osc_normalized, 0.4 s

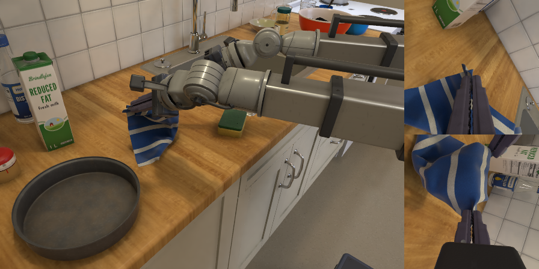R 771 248 1048, 71 50 -49, 37 33 87, 2. L 777 376 1036, 84 0 -54, 48 -47 74, 2. Camera 282 734 1398, 51 -62 -59, -76 -65 3

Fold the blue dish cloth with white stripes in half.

[0.139, -0.015, 0.149, 0.112, -0.145, -0.412, 1.00, 0.134, 0.072, 0.184, -0.275, -0.223, 0.148, 1.00]
